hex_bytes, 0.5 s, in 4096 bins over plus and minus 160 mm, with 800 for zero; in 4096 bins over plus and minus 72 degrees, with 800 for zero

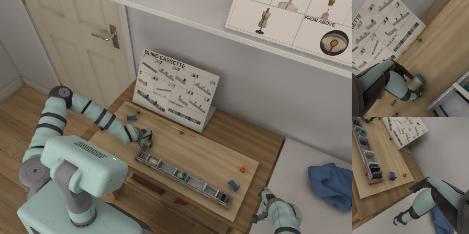R 315 986 373, 0 100 0, 9 0 100, 74, tips 13 -4 104, 17 81 107, 3 83 105. L -137 1096 722, 0 100 0, -50 0 -87, 22, tips 12 -15 104, 13 -63 105, 5 -37 62. Base. Camera 1128, 0 78 62, 100 0 0

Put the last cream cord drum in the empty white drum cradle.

8008008008008008001568008008008008008008008008008007F47B7800800800FFF80C7AD7EF80A87D7EE800800800800800800
